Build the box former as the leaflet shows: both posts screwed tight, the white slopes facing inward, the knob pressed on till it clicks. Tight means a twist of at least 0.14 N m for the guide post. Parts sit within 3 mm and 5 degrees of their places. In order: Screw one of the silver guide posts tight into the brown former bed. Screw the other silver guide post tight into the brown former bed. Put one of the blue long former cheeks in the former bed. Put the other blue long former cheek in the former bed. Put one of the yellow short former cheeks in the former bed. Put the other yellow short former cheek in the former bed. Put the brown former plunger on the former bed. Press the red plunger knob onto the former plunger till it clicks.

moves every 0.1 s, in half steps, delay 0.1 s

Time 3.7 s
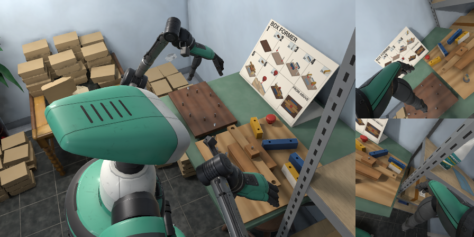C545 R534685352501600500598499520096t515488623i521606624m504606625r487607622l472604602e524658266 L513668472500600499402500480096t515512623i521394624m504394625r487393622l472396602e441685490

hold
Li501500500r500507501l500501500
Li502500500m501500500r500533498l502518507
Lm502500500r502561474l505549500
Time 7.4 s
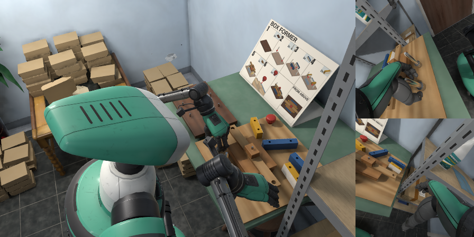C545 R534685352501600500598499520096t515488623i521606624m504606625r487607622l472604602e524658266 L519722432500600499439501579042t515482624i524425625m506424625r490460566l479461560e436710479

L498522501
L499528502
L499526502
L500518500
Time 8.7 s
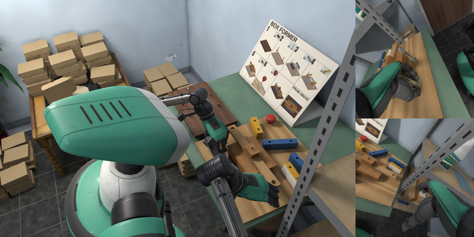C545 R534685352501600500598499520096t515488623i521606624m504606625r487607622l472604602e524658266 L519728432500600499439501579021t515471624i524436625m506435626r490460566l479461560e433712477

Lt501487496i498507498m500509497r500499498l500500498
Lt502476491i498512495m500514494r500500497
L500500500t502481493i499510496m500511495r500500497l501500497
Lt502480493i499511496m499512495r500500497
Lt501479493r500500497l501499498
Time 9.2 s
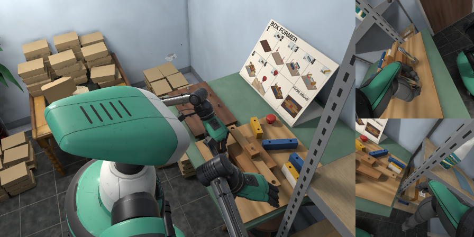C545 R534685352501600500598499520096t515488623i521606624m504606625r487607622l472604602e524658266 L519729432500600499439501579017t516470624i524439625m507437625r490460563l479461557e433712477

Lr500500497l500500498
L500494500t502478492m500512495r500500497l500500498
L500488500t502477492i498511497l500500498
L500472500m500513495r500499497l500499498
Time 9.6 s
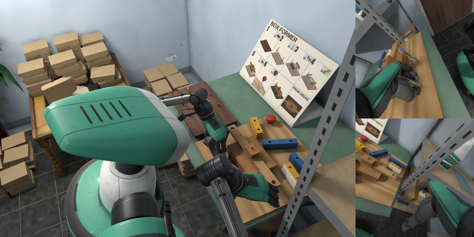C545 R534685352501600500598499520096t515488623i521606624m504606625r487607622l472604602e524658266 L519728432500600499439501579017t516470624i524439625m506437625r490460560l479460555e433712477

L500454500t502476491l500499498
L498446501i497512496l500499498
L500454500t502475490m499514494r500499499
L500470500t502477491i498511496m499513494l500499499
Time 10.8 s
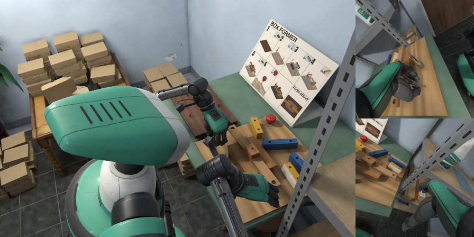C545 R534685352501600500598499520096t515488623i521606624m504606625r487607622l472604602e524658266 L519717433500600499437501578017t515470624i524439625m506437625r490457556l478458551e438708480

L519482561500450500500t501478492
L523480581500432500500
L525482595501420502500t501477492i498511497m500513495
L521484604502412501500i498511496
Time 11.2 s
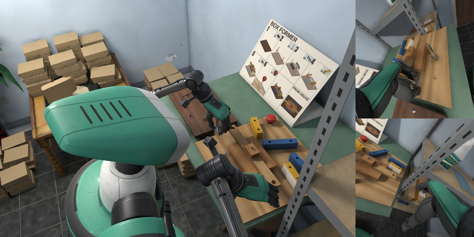C545 R534685352501600500598499520096t515488623i521606624m504606625r487607622l472604602e524658266 L523714447500600498413501549017t515470624i523439625m506437625r490457556l478458551e435708480

L516486603502410501500
L508490602502410499500
L501492599502410499500t502479493i499510497m499512495
L494496597502410501500
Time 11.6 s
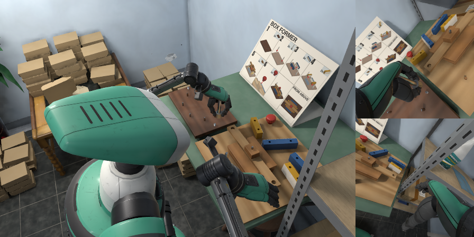C545 R534685352501600500598499520096t515488623i521606624m504606625r487607622l472604602e524658266 L526712468500600498401500489017t515470624i523440625m507437626r490457556l478458551e432708479

L488494597502410501500
L481494597504410501500t501480493i498508497m500511495
L475494596504410501500t501481494
L468494594502410501500t501482494
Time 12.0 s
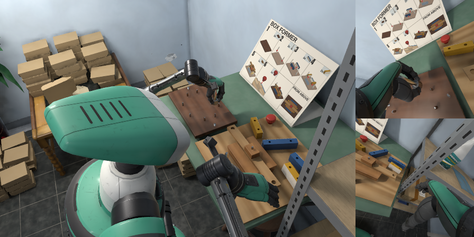C545 R534685352501600500598499520096t515488623i521606624m504606625r487607622l472604602e524658266 L523711487500600499426500433017t515470624i524440625m506437626r490457556l478458551e432706481

L463494591502410501500t501481494
L454494590502408501500e499446525
L448494589502408501500e490424530
L441494587502410501500t501480493e489422526
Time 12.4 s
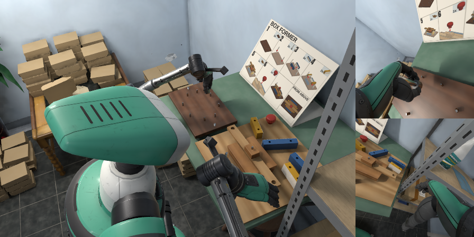C545 R534685352501600500598499520096t515488623i521606624m504606625r487607622l472604602e524658266 L516710506501600499479500402017t515470624i523440625m507437626r490457556l478458551e433700484

L436496584501412502500e491424521
L439498573501422502500e488422518
L446500561501434502500t502478493i499509497m499512495e489426513
L455506548501448502500e494440508
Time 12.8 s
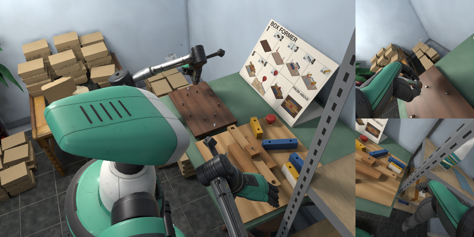C545 R534685352501600500598499520096t515488623i521606624m504606625r487607622l472604602e524658266 L503710521501600500536499407017t515470624i523440625m507437626r490457556l478458551e430685488

L463512537502458501500e497462505
L470518527502470501500t501479493e499480502
L483522513501482502500t501480493i498508497
L495516505t501481493m499511495
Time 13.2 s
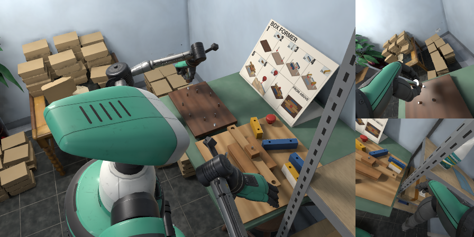C545 R534685352501600500598499520096t515488623i521606624m504606625r487607622l472604602e524658266 L496714529500600501559500419016t515470624i524440625m506437626r490457556l478458551e429677489

L500510500t501482494i499507498
Lt501481494
L499500498t501480493i499508497
hold
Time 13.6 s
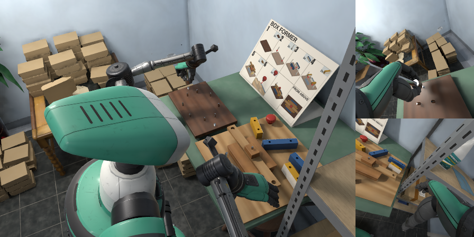C545 R534685352501600500598499520096t515488623i521606624m504606625r487607622l472604602e524658266 L496716529500600500560500420016t515470624i524439625m505437626r490457556l478458551e429677489

hold
hold
L498498501
L498502501
L498510501
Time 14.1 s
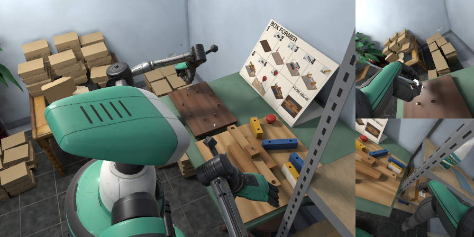C545 R534685352501600500598499520096t515488623i521606624m504606625r487607622l472604602e524658266 L496716529500600500560500420016t515470624i524440625m505437626r490457556l478458551e429677489

L499518498
L499526498
L499530498
L498526499
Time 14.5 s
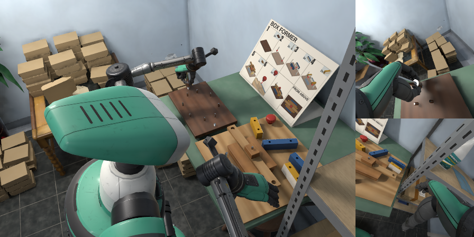C545 R534685352501600500598499520096t515488623i521606624m504606625r487607622l472604602e524658266 L496720529500600500560500420016t515470624i524440625m505437626r490457556l478458551e429678489

L498516501t501479493m500512495
hold
L500500500
hold
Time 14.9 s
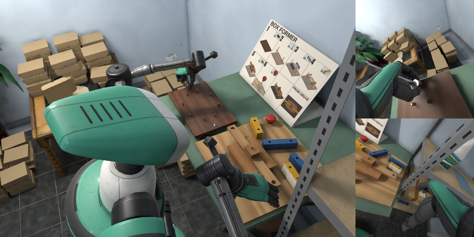C545 R534685352501600500598499520096t515488623i521606624m504606625r487607622l472604602e524658266 L496724529500600500560500420016t515469624i524440625m506437626r490457556l478458551e429678489

hold
L499502498
L499506498500504500500
L500506500500522500500
L499502498500548500500
L499502498499580498500e434546473
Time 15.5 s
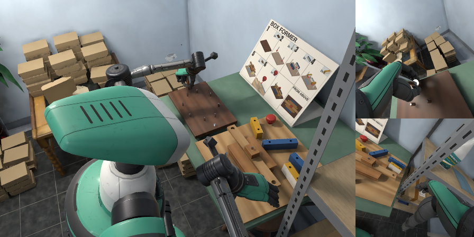C545 R534685352501600500598499520096t515488623i521606624m504606625r487607622l472604602e524658266 L496724529500600500556501417016t516469624i524439625m506437626r490457556l478458551e427679488

L498504499498604499500e416552459
L498502499500616500500e413552450
L498502499500618500500e423544447
L498502499499620498500e439534453
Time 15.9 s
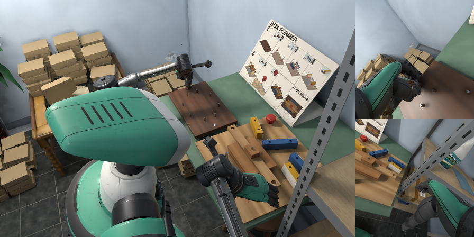C545 R534685352501600500598499520096t515488623i521606624m504606625r487607622l472604602e524659266 L496724529500600499495499400016t516469624i524439625m506437625r490457556l478458551e413688482

L498502501499620498500e457524464
L498502501499618498500e478516479
L496502501499614498500t499480493m500512495e499506496
L497502503499616498500
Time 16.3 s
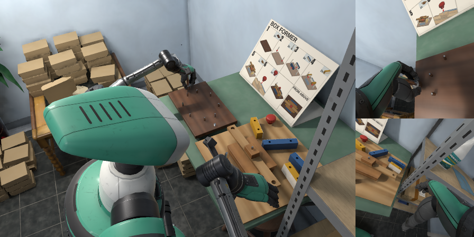C545 R534685352501600500598499520096t515488623i521606624m504606625r487607622l472604602e524658266 L496724529499600499424499435016t516469624i524439625m506438625r490457556l478458551e405693475

L497502503499618498500
L499502502499620498500
L499502502498620499500
L499502502498620499500
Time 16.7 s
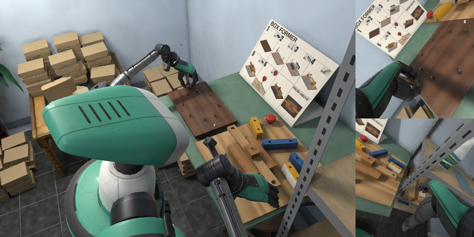C545 R534685352501600500598499520096t515488623i521606624m504606625r487607622l472604602e524658266 L496724528499600500401499510016t516469624i524439625m506438625r490457556l478458551e412691480

L499502504498616499500t498479493
L499502504499598498500
L499502504500574500500t498483494i499507498m500510496
L499502502500544500500t499494498i499503499m500504498
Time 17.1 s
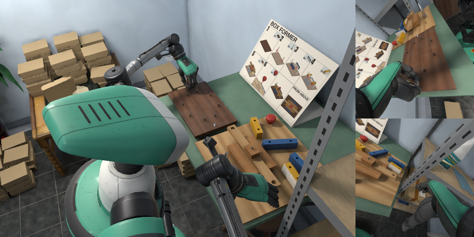C545 R534685352501600500598499520096t515488623i521606624m504606625r487607622l472604602e524658266 L496724528500600499436501577016t516469624i524439625m506438625r490457556l478458551e429679489

L499504502t500501500i500499500m499500500
Lt500501500m500499500
Lt500502500i500499500m500499500
Lt500502500i500498500m500498500
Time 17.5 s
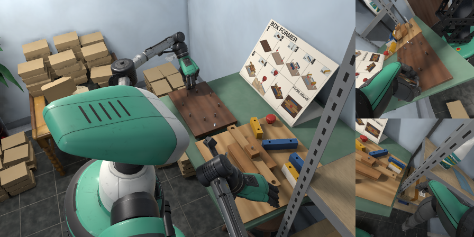C545 R534685352501600500598499520096t515488623i521606624m504606625r487607622l472604602e524658266 L496724528500600499452501588019t517470624i524438625m505436626r490457556l478458551e434674490

Lt500505500i500495500m500495500r500501501l500500501
Lt499505500i499493500m500493499r500502503l501502503
L500500500m501496499r500503504l501503504
Lm501499500r500502506l501503504
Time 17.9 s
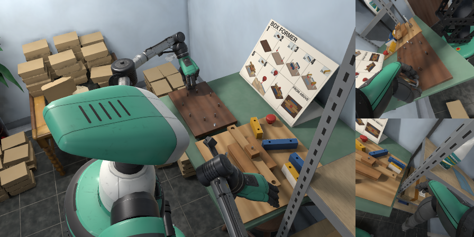C545 R534685352501600500598499520096t515488623i521606624m504606625r487607622l472604602e524658266 L496725529500600499452501588029t516475624i524432625m506431625r490458557l478459552e434674490

L500500500500498500500l500501505
L500500500500480500500
L500500500500456500500r500500502l500499503
L499500498500424500500r500500502e429564476
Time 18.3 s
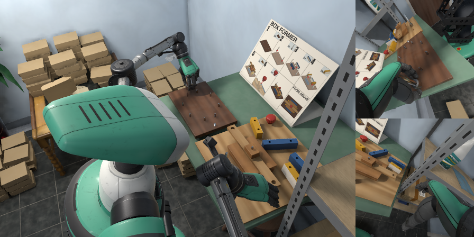C545 R534685352501600500598499520096t515488623i521606624m504606625r487607622l472604602e524658266 L496725529500600499448500585032t516477624i524429625m507430625r490460563l478461558e433675490

L499500498501398502500r500500502e413570462
L498498499501384502500r500500502e408566453
L500498500500382500500e417556448
L499500498499382498500e428538452
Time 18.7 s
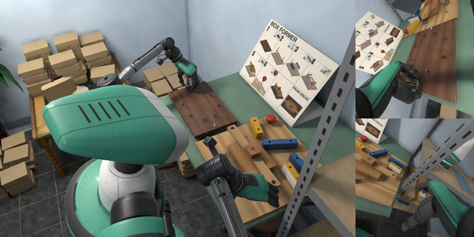C545 R534685352501600500598499520096t515488623i521606624m504606625r487607622l472604602e524658266 L496725529499600500407499537032t516477624i524429625m507430625r490460565l479461559e417688483

L501498498499382498500
L501500498500384500500
L501500498500386500500
L502500499500386500500
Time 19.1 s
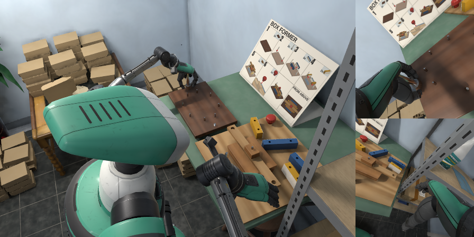C545 R534685352501600500598499520096t515488623i521606624m504606625r487607622l472604602e524658266 L496725529500600499409499458032t516477624i524429625m507430625r490460566l479461559e405693475

L502500499500382500500
L504500501500382500500e542472538
L502500501501380502500e562460549
L502502501501380504500e582452554
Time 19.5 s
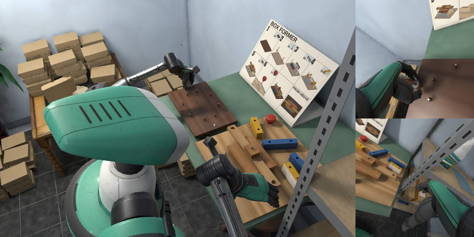C545 R534685352501600500598499520096t515488623i521606624m504606625r487607622l472604602e524658266 L496724528502600499467500406032t516477624i524429625m507430625r490460566l479461559e407691478

L502498501501382504500i500501500m500502500e594444553
L498500501501400504500t499494500i500506500m500505500e584444541
L498502499499422504500t499490500i500510500m500505500
L498496501499452502500i500504500m500505500
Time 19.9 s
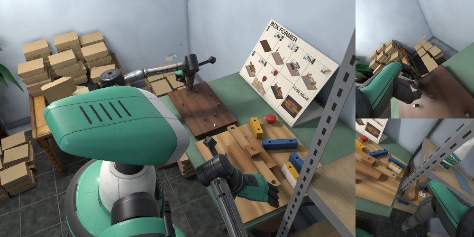C545 R534685352501600500598500520096t515488623i521606624m504606625r487607622l472604602e524659266 L496725529501600501543500409029t515476624i524431625m507432625r490460566l479461559e423682487

Lt500497500i500505500m500501500
Li500501500m499503499
Lt502487496i499507498m499508497r500500498l500500498
Lt503475490i498512495m499513494r500500497
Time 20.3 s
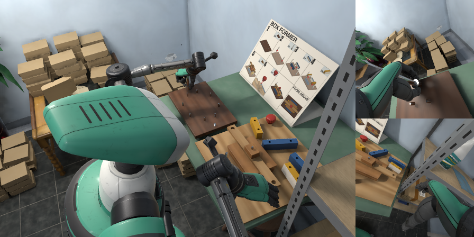C545 R534685352501600500598499520096t515488623i521606624m504606625r487607622l472604602e524658266 L496725529500600501561500420020t515470624i524437626m507434626r490460566l479461559e429678489

L500500500500508500500t503471488i498514495m499514494l501500497
L499498498500530500500t503471488i498514495m499515494r500500497
L499498498500558500500r500500497l501499498
L500500500500588500500l500500498e427548469
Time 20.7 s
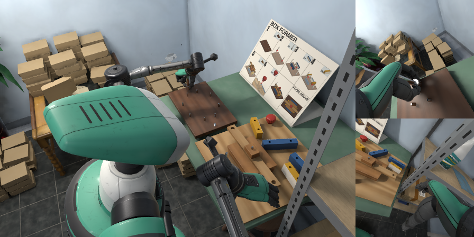C545 R534685352501600500598499520096t515488623i521606624m504606625r487607622l472604602e524658266 L496725528500600500550500413016t516468624i524438625m505436625r490460562l479461556e427679488

L498500501499608498500t502474489m501514494r500500497l500500498e415552457
L498500499500616500500t502475490i497512496m501513494l500500498e415548449
L498500501500618500500t501476491m500512495r500499497l500499498e428542450
L498500501499618498500t501477491i498511496l500499498e444528457
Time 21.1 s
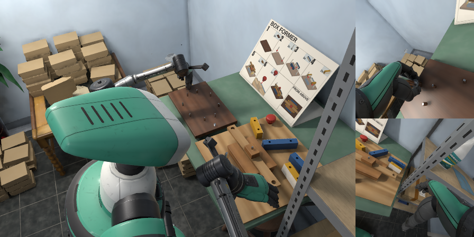C545 R534685352500600500598500520096t515488623i521606624m504606625r487607622l472604602e524659266 L496725528500600500488500401016t516468624i524439625m506436625r490460559l479460554e412689481

L496500501499618498500t501478492m500511496r500499498l500499498e465520470
L498500501499616498500i498510497r500499498
L499500502499614498500t500479493i498510497m500510496l500499499
L499500502498616499500r500499499
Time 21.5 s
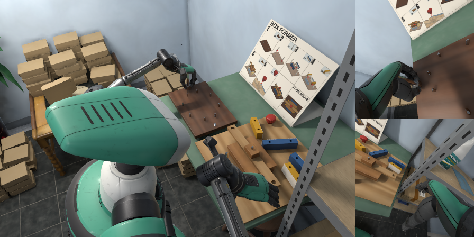C545 R534685352501600500598499520096t515488623i521606624m504606625r487607622l472604602e524658266 L496725528499600500414499448016t516468624i524439625m506436625r490459557l478459551e404693475

L501500502498618499500t499480493r499498499
L501500502498618499500t498481493
L501500502498618499500i498509497m500509496
L501500502498620499500e589432552
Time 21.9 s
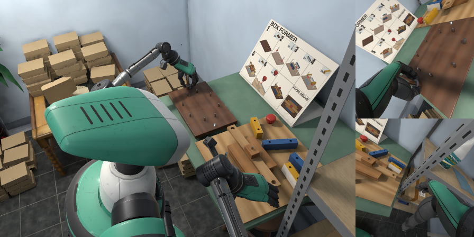C545 R534685352501600500598499520096t515488623i521606624m504606625r487607622l472604602e524658266 L496725528499600500403500526016t516468624i524438625m506436625r490457556l478458551e412691480

L501500502498614501500i498510497
L501498502498592501500t499479492m500510496
L502498501498564501500t499486496i499507498m500506498
L502500501500534500500t500497499i500502499m500502499
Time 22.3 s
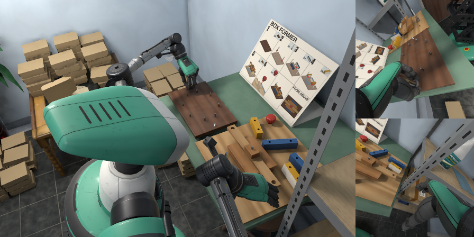C545 R534685352501600500598499520096t515488623i521606624m504606625r487607622l472604602e524658266 L496725528500600499444501583016t516468624i523438625m506436625r489457556l478458551e429678489

Lt500501500i500499500m500499500
Lt499501500i500499500m500498500
Lt499502500i500498500m500498500
Lt499502500i500498500m500497500
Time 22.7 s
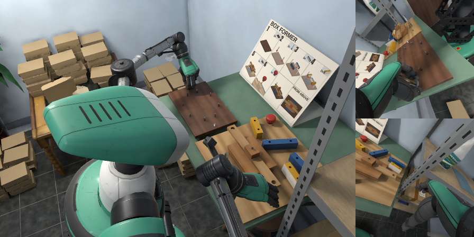C545 R534685352501600500598499520096t515488623i521606624m504606625r487607622l472604602e524658266 L496725529500600500452500588020t517471624i524437625m506435625r489457556l478458551e434674490

Lt499506500i499493500m500495500r500501502l500501501
Lt499505500m500496500r501503503l500500503
Li500496500r500502506l500501504
Lt499501500r500501504l501503504
